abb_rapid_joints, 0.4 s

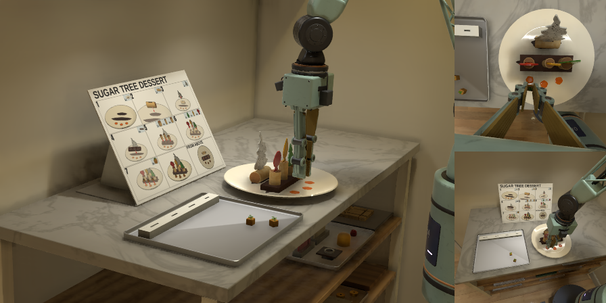R joints -10 18 139 1 23 40, 498 86 78, 1 1 -100, -51 -86 -1, 15. Torso joints 19. Base. Camera 583 1933 608, 6 -96 -26, -100 -7 4
MoveAbsJ [-10.1,18.1,138.7,0.9,22.5,39.7], vmax, fine, tool0;
g_MoveTo 15.2;
Set_torso [19.3];
Set_base [0.0,0.0,0.0];

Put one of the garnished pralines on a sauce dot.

MoveAbsJ [-2.6,17.4,141.7,0.3,20.6,26.7], vmax, fine, tool0;
g_MoveTo 11.5;
Set_base [-0.2,0.0,0.0];
